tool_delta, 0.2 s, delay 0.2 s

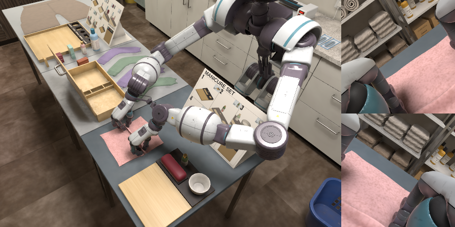R -214 1042 862, -2 100 -1, -80 -2 -60, 4, tips 22 35 153, 30 58 153, 6 60 153. L -118 1042 720, -2 100 -1, 86 3 51, 4, tips 22 -33 153, 29 -57 153, 6 -58 154. Base. Camera 1064, 2 73 68, 100 -3 0

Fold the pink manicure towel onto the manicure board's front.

R501504465500500500496t501515496i499493497m501497499 L502495464500500500496t501487497i500506497m500502499 B500500500
